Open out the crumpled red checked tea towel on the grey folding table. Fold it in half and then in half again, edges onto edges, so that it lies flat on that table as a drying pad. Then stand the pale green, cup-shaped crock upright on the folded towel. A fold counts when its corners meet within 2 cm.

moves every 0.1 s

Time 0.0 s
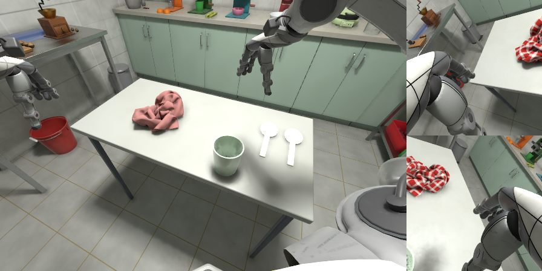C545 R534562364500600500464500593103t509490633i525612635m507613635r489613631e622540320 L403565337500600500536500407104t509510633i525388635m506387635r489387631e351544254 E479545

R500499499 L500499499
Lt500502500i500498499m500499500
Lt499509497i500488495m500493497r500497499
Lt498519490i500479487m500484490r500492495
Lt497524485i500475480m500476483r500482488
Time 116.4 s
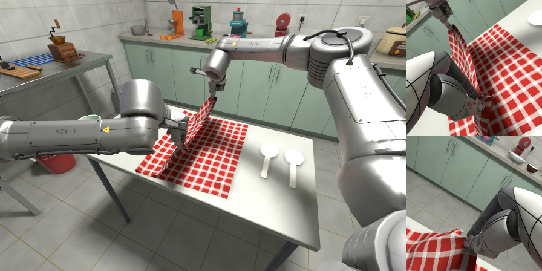C539 R513597437491598517535487593000t517541634i518556636m507548568r489547560e572530348 L482597353500600500466500406000t517456634i518443636m507451568r489453560e389551297 E479539

R527526490493500496500t506543475 L528526489t506458475
R527526490493500497500t506543475 L527526489t506458475
R526525490494500497500t506543475 L526526489t506458475
R525523490494500497500t506543475 L525524490t506458475
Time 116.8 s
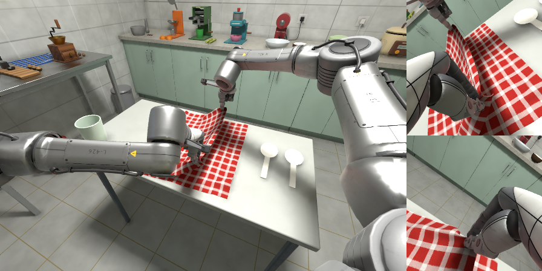C539 R524609433496600508535494594000t517541634i518556636m507548568r489547560e578534347 L494609348500600500466500406000t517456634i518443636m507451568r489453560e398559302 E479539

R523521491494499497500t506543475 L523522491t506458475
R519518493495499497500t506543475 L519518492t506458475
R514512495497500498500t506543475 L514513493t506458475
R507506496t506543475 L507507496t506458475
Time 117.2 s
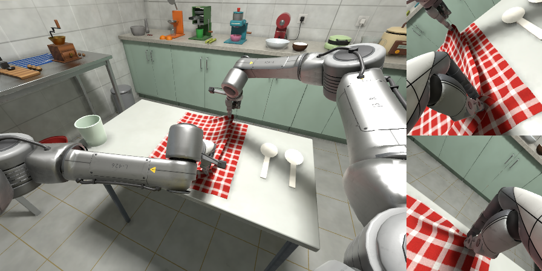C539 R533617430500600501534500594000t517541634i518556636m507548568r489547560e582537346 L502617345500600500466500406000t517456634i518443636m507451568r489453560e405565305 E479539

Rt506543475 Lt506458475
Rt506543475 Lt506458475
Rt506543475 Lt506458475
Rt506543475 L500499498t506458475
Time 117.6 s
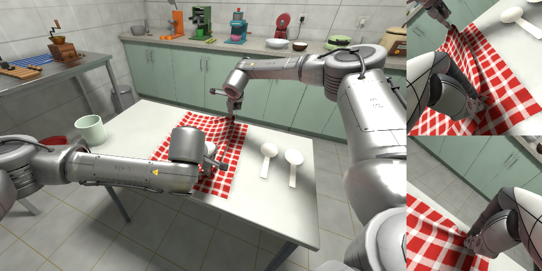C539 R533618430500600500534500594000t517541634i518556636m507548568r489547560e582537346 L502618345500600500466500406000t517456634i518443636m507451568r489453560e405566305 E479539

Rt506543475 Lt506458475
Rt506543475 Lt506458475
R498498499t506543475 Lt506458475
Rt506543475 Lt506458475
Rt506543475 Lt506458475
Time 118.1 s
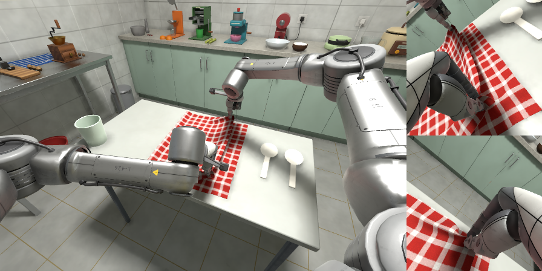C539 R533618430500600500534500594000t517541634i518556636m507548568r489547560e582537346 L503618345500600500466500406000t517456634i518443636m507451568r489453560e405566305 E479539

Rt506543475 L499499499t506458475
Rt506543475 Lt506458475
R500499498t506543475 L500500498t506458475
R504502497t506543475 L503502496t506458475
R509505495t506543475 L508505495t506458475
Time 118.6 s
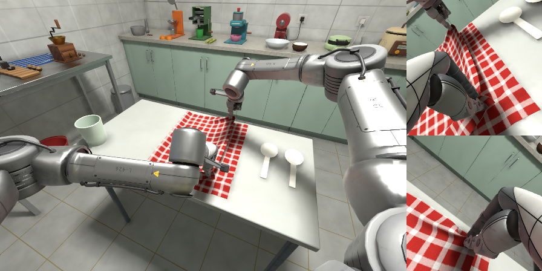C539 R534618430500600500534500594000t517541634i518556636m507548568r489547560e583537346 L504619344500600500466500406000t517456634i518443636m507451568r489453560e406567305 E479539

R515509493t506543475 L513509493t506458475
R519512491t506543475 L517512491t506458475
R521513491499501500500t506543475 L518513490t506458475e517508504
R519512491t506543475 L518513491500501500500t506458475
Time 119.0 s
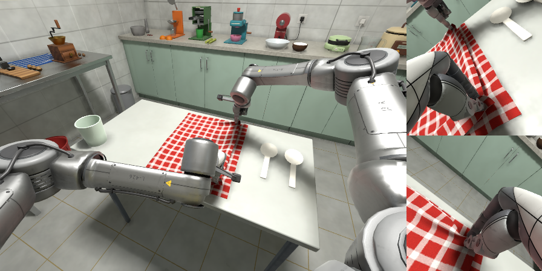C539 R542624427500600500535500594000t517541634i518556636m507548568r489547560e588538344 L510624341500600500465500406000t517456634i518443636m507451568r489453560e412570306 E479539

R516511493t506543475 L515511492t506458475
R513510494t506543475 L512510493t506458475
R511508495t506543475 L510509494t506458475
R510507495t506543475 L509508495t506458475
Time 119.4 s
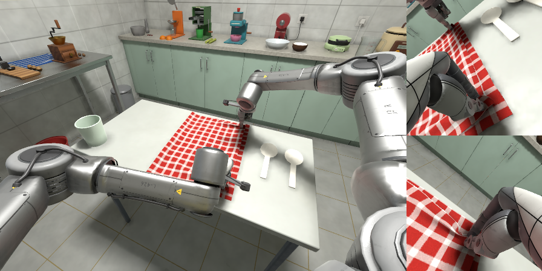C539 R547628425500600500535501594000t517541634i518556636m507548568r489547560e592540342 L516629339500600500465500406000t517456634i518443636m507451568r489453560e417574307 E479539

R507506496t506543475 L507506496t506458475
R504503497t506543475 L504504497t506458475
R502500498t506543475 Lt506458475
Rt506543475e496498502 L500500498t506458475
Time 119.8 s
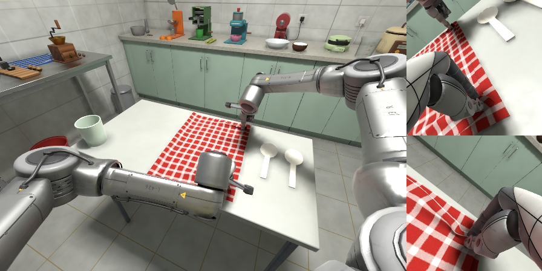C539 R549630424500600499535501594000t517541634i518556636m507548568r489547560e593540341 L517630338500600500465500406000t517456634i518443636m507451568r489453560e419576307 E479539

Rt506543475i510456471 Lt506458475
Rt506543475 Lt506458475
Rt506543475 Lt506458475
Rt506543475 Lt506458475
Rt506543475 L499499499t506458475
Rt506543475 L499499500t506458475
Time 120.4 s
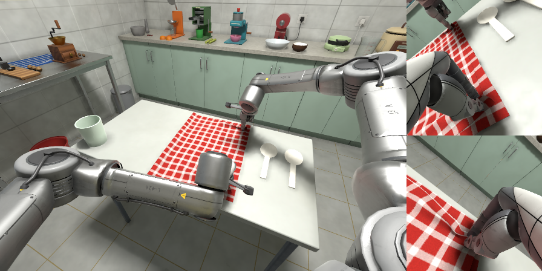C539 R549630424500600499535501594000t517541634i518556636m507548568r489547560e593540342 L517631338500600500465500406000t517456634i518443636m507451568r489453560e419576307 E479539

Rt506543475 Lt506458475
Rt506543475 Lt506458475
Rt506543475 Lt506458475
Rt506543475 Lt506458475
R496496500t506543475 L497497499t506458475
R491492501t506543475 L493494501t506458475
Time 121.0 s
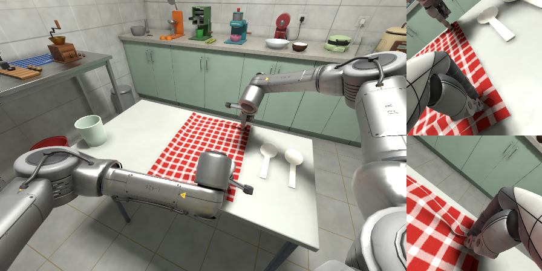C539 R549630424500600499535501594000t517541634i518556636m507548568r489547560e592540342 L517630339500600500465500406000t517456634i518443636m507451568r489453560e418576307 E479539

R484487502501499499500t506543475 L487489503500499500500t506458475
R478481504t506543475 L481484505t506458475
R473475505502499500500t506543475 L476478506500499500500t506458475
R470471506503499501500t506543475 L473474507500499500500t506458475
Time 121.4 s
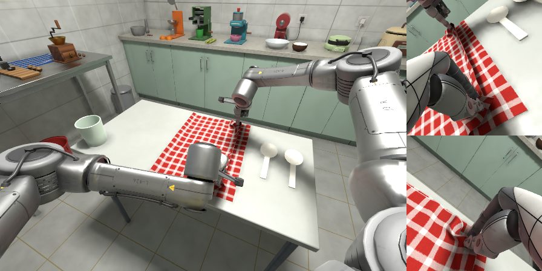C539 R541623426500600501534499594000t517541634i518556636m507548568r489547560e588537344 L510624341500600500466500406000t517456634i518443636m507451568r489453560e412572306 E479539

R467467508504500502500t506543475 L469469509t506458475e473476495
R466463509506500503500t506543475 L466464511t506458475e470471493
R463460510507500504500t506543475 L464461512t506458475e468470490
R464459510508500504500t506543475 L463460512t506458475e471471489
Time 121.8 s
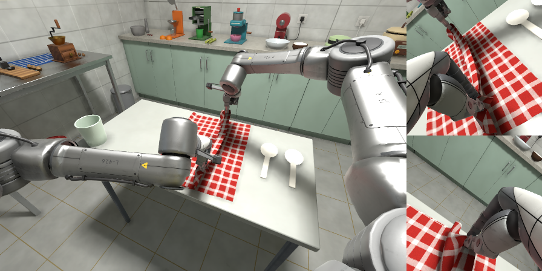C539 R526608431496600509534493594000t517541634i518556636m507548568r489547560e581532345 L496610346500600501466501406000t517456634i518443636m507451568r489453560e400560303 E479539

R463459510508501504500t506543475e487496502 L463460511t506458475e471471486
R464459510508501504500t506543475e476489505 L463459511t506458475e472471485
R464460510508501505500t506543475 L463459512t506458475e474473484
R463459510509501505500t506543475 L462460511t506458475e477473483
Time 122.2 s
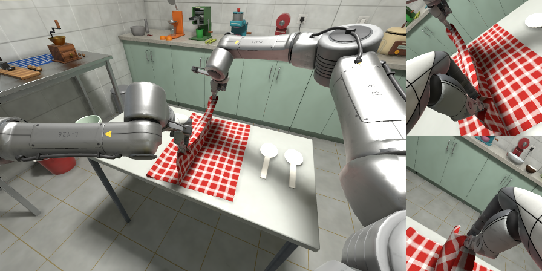C539 R513594436491598518535486593000t517541634i518556636m507548568r489547560e573527347 L483596351500600501466500406000t517456634i518442636m507451568r489453560e388549297 E479539

R463459509509501506500t506543475 L462459511t506458475
R464459509508501506500t506543475 L463459511t506458475
R466461509508501506500t506543475 L465460511t506458475
R469463509508501506500t506543475 L468462510t506458475
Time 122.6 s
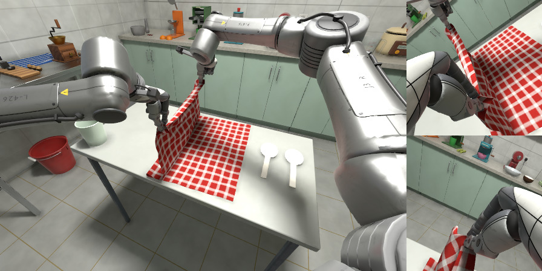C539 R496575442482594531539478590000t517541634i518556636m507548568r489547560e563522348 L466577357500600500466500406000t517456634i518442636m507451568r489453560e379537289 E479539

R475468507506501505500t506543475 L475465507t506458475
R484474503504501503500t506543475 L484469504t506458475
R494482500t506543475 L493476501t506458475
R500489499501500500500t506543475 L501483499t506458475
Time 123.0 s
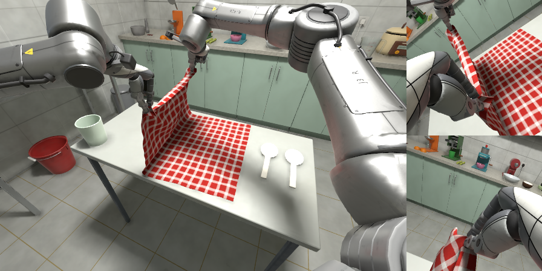C539 R489564444478591536541475588000t517541634i518556636m507548568r489547560e558519348 L458564359500600500466500406000t517456634i518442636m507451568r489453560e377531286 E479539

R508500497499500498500t506543475 L508495496t506458475
R514512495497499496500t506543475 L514508494t506458475
R521523492495499496500t506543475 L521521492t506458475e508509510
R527529491494499496500t506543475 L527529490t506458475e511513513
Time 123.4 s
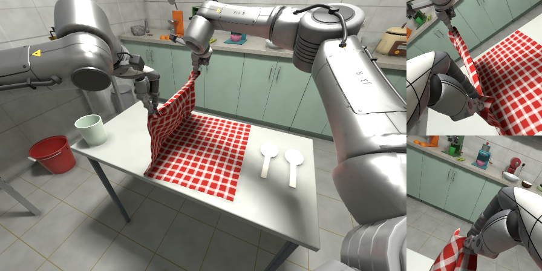C539 R494568442482593532539477589000t517541634i518556636m507548568r489547560e561520347 L464567357500600500466500406000t517456634i518442636m507451568r489453560e379531288 E479539

R532533489494499495500t506543475 L532534488t506458475
R535536488493499495500t506543475 L535537486t506458475
R535537487492499495500t506543475 L536539486t506458475
R535538487492499495500t506543475 L537539486t506458475
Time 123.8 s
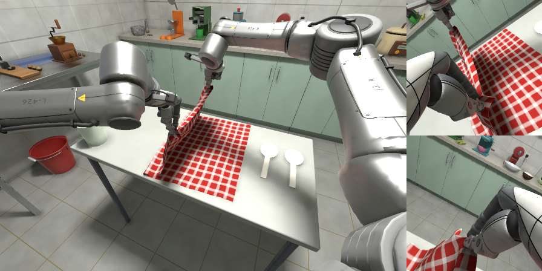C539 R508584438488597523536483592000t517541634i518556636m507548568r489547560e572524347 L478582353499600500467500406000t517456634i518442636m507451568r489453560e386539295 E479539

R535537488493499495500t506543475 L536539486t506458475
R535536488493499495500t506543475 L535537486t506458475
R532534488492499496500t506543475 L532534487t506458475
R529530489492499496500t506543475 L530531488t506458475e524523512
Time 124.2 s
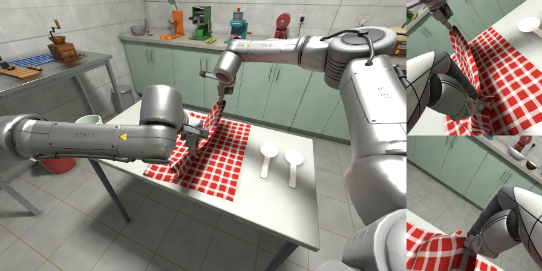C539 R523600432494599513534490594000t517541634i518556636m507548568r489547560e580529345 L493598347499600500466500406000t517456634i518442636m507451568r489453560e397550302 E479539

R527528490493500496500t506543475 L527530489t506458475e524521511
R526527491493500497500t506543475 L526528489t506458475e523521509
R522523492494500497500t506543475 L522524491t506458475e520519507
R517517493495500498500t506543475 L517517493t506458475e516514505
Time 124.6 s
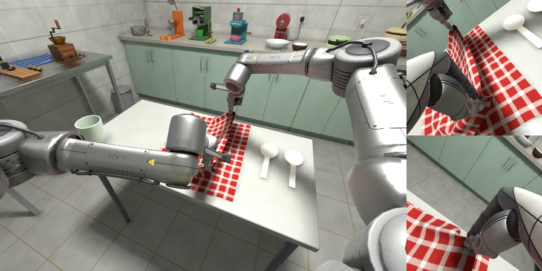C539 R534612429499600503533498594000t517541634i518556636m507548568r489547560e585534344 L504610343499600500466500406000t517456634i518442636m507451568r489453560e406559306 E479539

R509509495t506543475 L510510495t506458475
R503502497499500499500t506543475 L503503497t506458475
R500499498t506543475 L500500498t506458475
Rt506543475 Lt506458475
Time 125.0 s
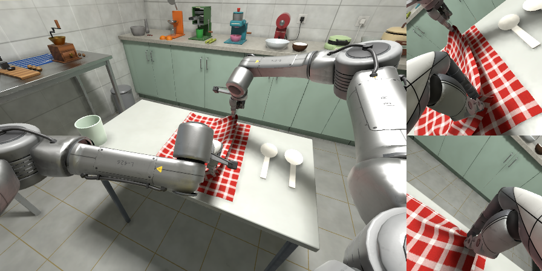C539 R536615428500600500533500594000t517541634i518556636m507548568r489547560e586535344 L506613342500600500467500406000t517456634i518442636m507451568r489453560e409561307 E479539

Rt506543475 Lt506458475
Rt506543475 Lt506458475
Rt506543475 Lt506458475
R499498499t506543475 Lt506458475
R494493500501500501500t506543475 L494494500t506458475
R487486503503500501500t506543475 L486487503t506458475
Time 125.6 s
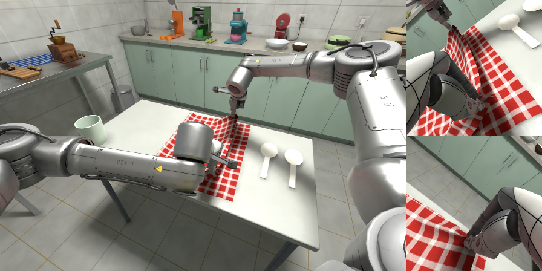C539 R535614428500600500533500594000t517541634i518556636m507548568r489547560e586534344 L505612342500600500466500406000t517456634i518442636m507451568r489453560e408560306 E479539

R477476505505500502500t506543475 L477477507t506458475
R469468507507500503500t506543475 L469469509t506458475
R465463509508500504500t506543475 L465464510t506458475
R465462510508501504500t506543475 L464463511t506458475e471474486
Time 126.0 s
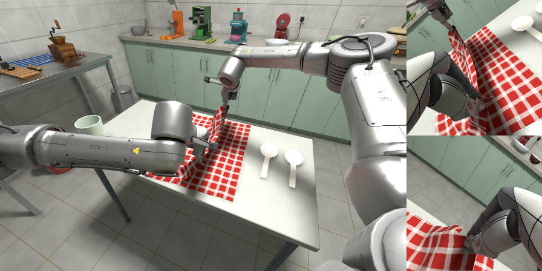C539 R524602432496599509534493594000t517541634i518556636m507548568r489547560e581531345 L494601347500600501466500406000t517456634i518442636m507451568r489453560e398553303 E479539

R465461510508501504500t506543475 L464462511t506458475e472471484
R465461509508501505500t506543475e476488504 L464461511t506458475
R466461509508501505500t506543475 L465461511t506458475
R465460509509501505500t506543475 L465460511t506458475
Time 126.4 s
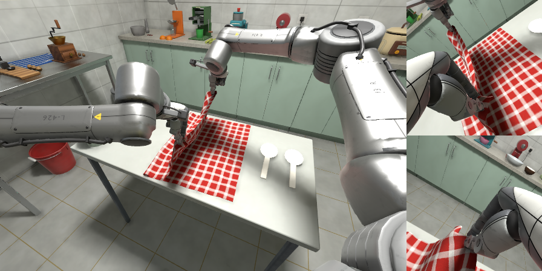C539 R509586437489597520536485592000t517541634i518556636m507548568r489547560e572525347 L479585352500600500466500406000t517456634i518442636m507451568r489453560e387541296 E479539

R466460509509501505500t506543475 L465461511t506458475
R467461508508501506500t506543475i510456471 L466461510t506458475
R470463507507501505500t506543475 L469463509t506458475
R475466506507501504500t506543475 L474465507t506458475
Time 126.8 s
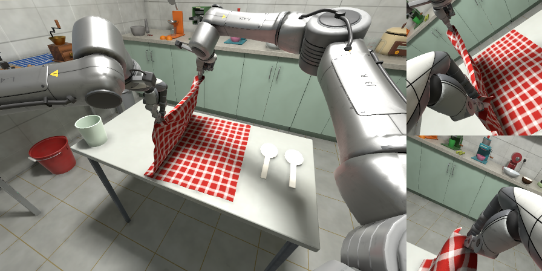C539 R496570442483594531539478589000t517541634i518556636m507548568r489547560e563521347 L466570357500600500466500406000t517456634i518442636m507451568r489453560e380532289 E479539

R482469504505500503500t506543475 L482468505t506458475
R489472502503500503500t506543475 L489471502t506458475
R494476501502501502500t506543475 L493474501t506458475
R497480500502501501500t506543475 L496478500t506458475
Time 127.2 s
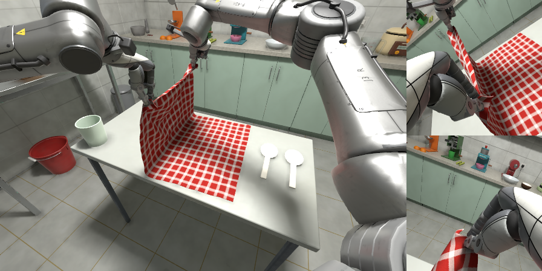C539 R490559444479591535540475588000t517541634i518556636m507548568r489547560e558517347 L460558359500600500466500406000t517456634i518442636m507451568r489453560e378526286 E479539

R501490498501500500500t506543475 L502488498t506458475
R508502496499499499500t506543475 L508501496t506458475
R515514495497499497500t506543475 L515514494t506458475
R521521493496499496500t506543475 L521522492t506458475
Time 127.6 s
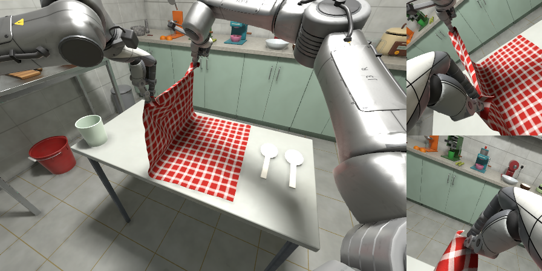C539 R493559443481592534539476589000t517541634i518556636m507548568r489547560e561517347 L463557358500600500467500406000t517456634i518442636m507451568r489453560e380526287 E479539

R525528491495499496500t506543475 L525529490t506458475e509512511
R529532490494499496500t506543475 L529533488t506458475
R531535489493499495500t506543475 L532536488t506458475
R532536488493499495500t506543475 L533538487t506458475
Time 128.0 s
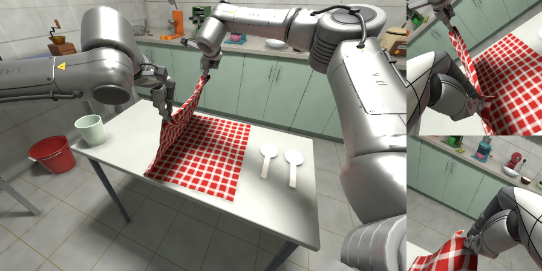C539 R504572439486595526537480591000t517541634i518556636m507548568r489547560e570521346 L474570354499600500467500406000t517456634i518442636m507451568r489453560e385531292 E479539

R533538488493499495500t506543475 L534539487t506458475
R533537488492499495500t506543475 L533538487t506458475
R531535489492499495500t506543475 L532536487t506458475
R529533489493499496500t506543475e512509499 L530535488t506458475
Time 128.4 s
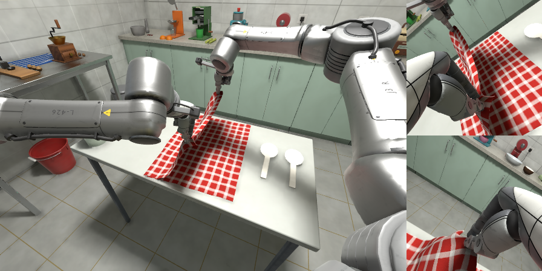C539 R519589434493598516534488593000t517541634i518556636m507548568r489547560e579526345 L488587349499600500467500406000t517456634i518442636m507451568r489453560e394541300 E479539

R527531490493500496500t506543475e510509499 L528533489t506458475
R525529490493500497500t506543475 L525531489t506458475
R525528491493500497500t506543475 L524529490t506458475
R523526492494500497500t506543475 L523527490t506458475e520519509
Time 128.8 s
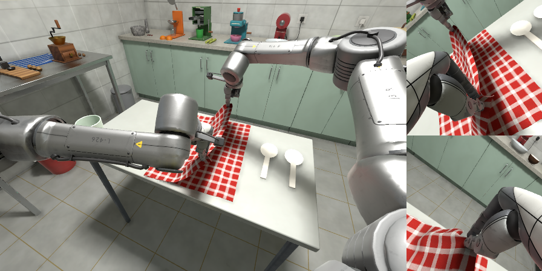C539 R530602430497600506534495594000t517541634i518556636m507548568r489547560e584529344 L500601345499600500466500406000t517456634i518442636m507451568r489453560e403551305 E479539

R519521493495500497500t506543475e502510502 L519522492t506458475e517515507
R514516494496500498500t506543475e503509501 L514516493t506458475
R507507496t506543475e501504501 L507508496t506458475
Rt506543475e499505502 Lt506458475
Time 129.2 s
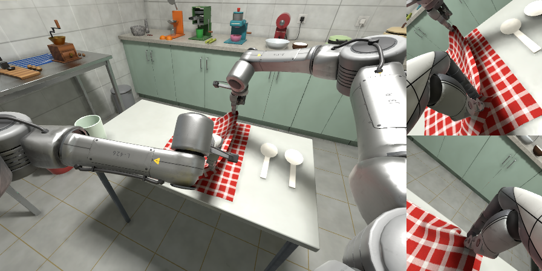C539 R536610428500600500534500594000t517541634i518556636m507548568r489547560e586532343 L506608342499600500466500406000t517456634i518442636m507451568r489453560e408555307 E479539

Rt506543475 Lt506458475
Rt506543475 L499499498t506458475
Rt506543475 Lt506458475
Rt506543475 L500499499t506458475
Rt506543475 Lt506458475
R500499498t506543475 L500500499t506458475
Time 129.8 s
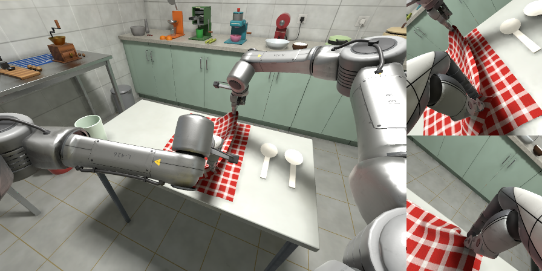C539 R536610428500600500534500594000t517541634i518556636m507548568r489547560e587532343 L506608342500600500466500406000t517456634i518442636m507451568r489453560e408555307 E479539

R503503497t506543475 L503504497t506458475
R508508496t506543475 L507509495t506458475
R513514494t506543475 L512515494t506458475
R517519493t506543475 L516520492t506458475
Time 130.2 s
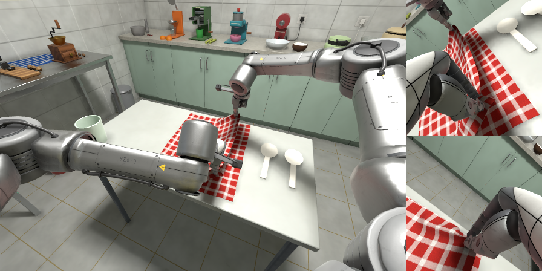C539 R539613427500600500533500594000t517541634i518556636m507548568r489547560e589534343 L509612341500600500466500406000t517456634i518442636m507451568r489453560e411558308 E479539

R518521493t506543475 L517523491t506458475
R517520493t506543475 L516522492t506458475
R514517494t506543475 L513519493t506458475
R512514495t506543475 L511516494t506458475
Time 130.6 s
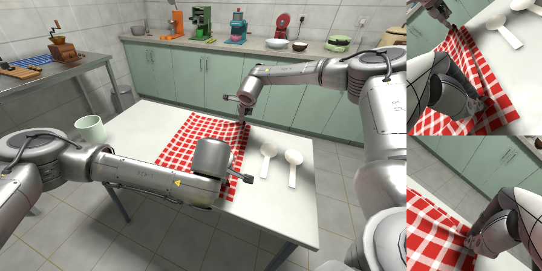C539 R546622424500600500533500594000t517541634i518556636m507548568r489547560e593537341 L515621339499600500467500406000t517456634i518442636m507451568r489453560e418566309 E479539

R510512495t506543475 L509514495t506458475
R509511495t506543475 L508512496t506458475e507509500
R507509496t506543475 L507512495t506458475e507508500
R507509496t506543475 L507511496t506458475e507508500
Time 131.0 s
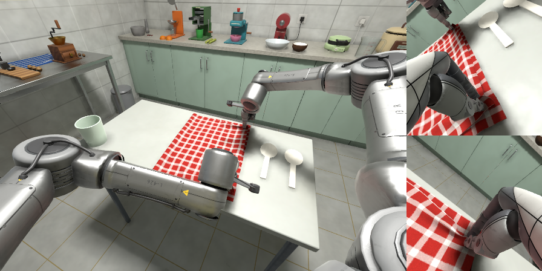C539 R550628423500600500534500594000t517541634i518556636m507548568r489547560e595539340 L519628337500600500466500406000t517456634i518442636m507451568r489453560e421570309 E479539

R506507497t506543475 L506508497t506458475e506506500
R504504498t506543475 L504506497t506458475e504504500
Rt506543475 Lt506458475
R500499498t506543475 Lt506458475
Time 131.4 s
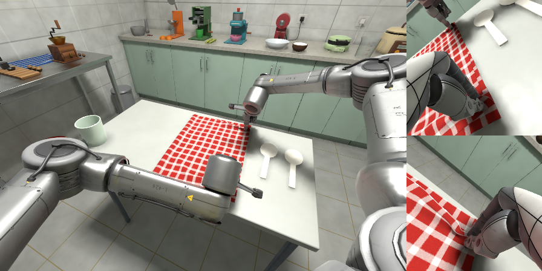C539 R552630422500600500534500594000t517541634i518556636m507548568r489547560e596540340 L521631336500600500467500406000t517456634i518442636m507451568r489453560e423572309 E479539

Rt506543475 Lt506458475
R500499499t506543475 Lt506458475
Rt506543475 Lt506458475
Rt506543475 Lt506458475
Rt506542477i510457473 Lt506459476i509543473
Rt503528487i506472485m500499503r500499503 Lt503474487i505528485m500501503r500502503
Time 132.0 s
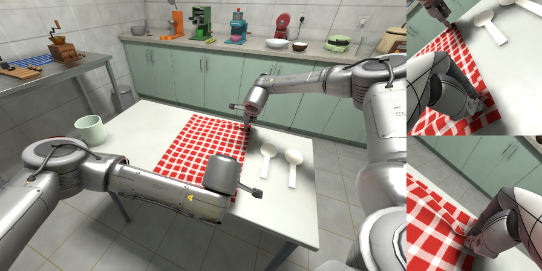C539 R552630422500600500534500594000t517541634i518556636m507548568r489547560e596540340 L521631336500600500466500406000t517456634i518442636m507451568r489453560e424571309 E479539

Rt499501497i501501497m500498508r500499505 Lt498501497i500500497m500501506r500501505
Rt497483500i498520500m500500509r500497510 Lt497519500i499481499m500501511r500503508
Rt497480500i498524499m500500509 Lt496522500i498479499r500501506
Rt497481501i498522500 Lt496521501i498479500r500501505
